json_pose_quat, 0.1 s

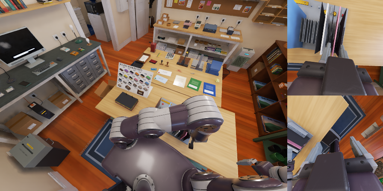R 255 -420 306, 1 -1 -100, -56 -83 0, 94. L 370 -129 210, 50 0 -86, 1 -100 1, 30. Base. Head 33 54. Camera 3 37 913, 50 32 -81, 54 -84 0
{"right": {"position": [0.255, -0.420, 0.306], "rotation": [0.002, 0.956, -0.292, 0.005], "gripper": 0.094}, "left": {"position": [0.370, -0.129, 0.210], "rotation": [0.001, 0.965, 0.005, 0.261], "gripper": 0.030}, "base": [0.000, 0.000, 0.000], "head": [0.573, 0.937]}

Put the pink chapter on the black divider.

{"left": {"position": [0.371, -0.128, 0.210]}}
